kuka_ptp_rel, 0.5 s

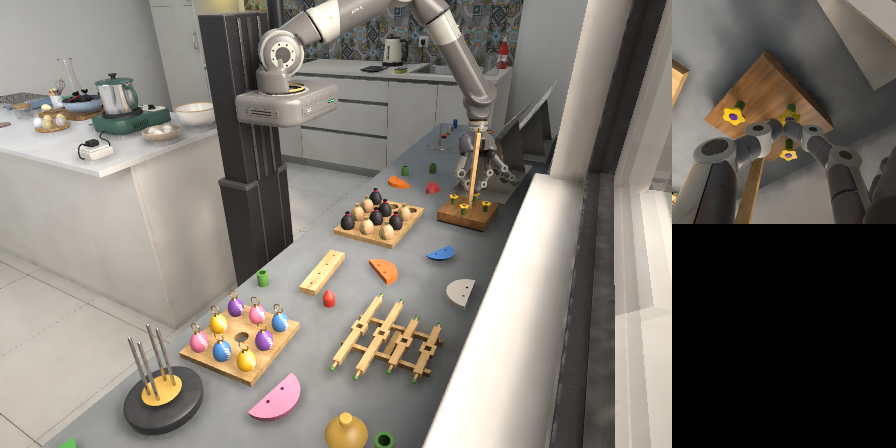R joints -43 60 -13 89 -15 40 -10, 588 261 891, 11 -22 -97, 78 62 -6, 0, tips 0 -14 176, 30 124 157, 0 10 178, -30 125 157. Torso joints 923. Base. Camera 840 -1044 1451, -45 76 -48, 87 49 -3

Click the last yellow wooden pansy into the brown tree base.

PTP_REL {A1 0.08, A2 0.97, A3 0.10, A4 -0.57, A5 0.14, A6 -0.43, A7 0.27}
SET_thumb({thumb_x 0.0, thumb_y 13.2, thumb_z -5.9})
SET_index({index_x 0.0, index_y -6.5, index_z 5.8})
SET_middle({middle_x 0.0, middle_y -20.0, middle_z -10.1})
SET_ring({ring_x 0.0, ring_y -7.6, ring_z 6.5})
